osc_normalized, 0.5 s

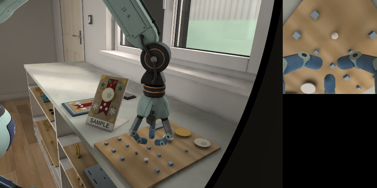R 391 -330 54, 0 0 -100, -33 95 0, 26, tips 0 -21 133, 18 10 133, -18 10 133. Base. Camera 60 -741 373, 55 78 -31, 83 -56 4

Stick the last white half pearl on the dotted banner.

[-0.180, -0.124, -0.016, -0.009, -0.005, -0.015, 0.63, 0.000, 0.000, 0.000, 0.000, 0.000, 0.000, 0.000, 0.000, 0.000, 0.000, 0.000, 0.000]
